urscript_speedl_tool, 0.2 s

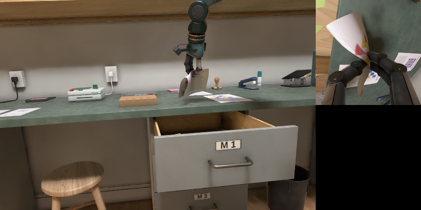R 136 27 787, -5 92 39, -46 -37 81, 0, tips 0 -7 121, 10 5 122, -10 5 122. Camera 336, -1 18 98, 100 5 0

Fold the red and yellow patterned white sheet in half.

speedl(in_tool([0.004, -0.017, 0.007, -0.38, -0.12, 1.09]), a=5)
rq_move(255)
set_thumb([0.000, 0.000, 0.000])
set_index([0.000, 0.000, 0.000])
set_middle([0.000, 0.000, 0.000])
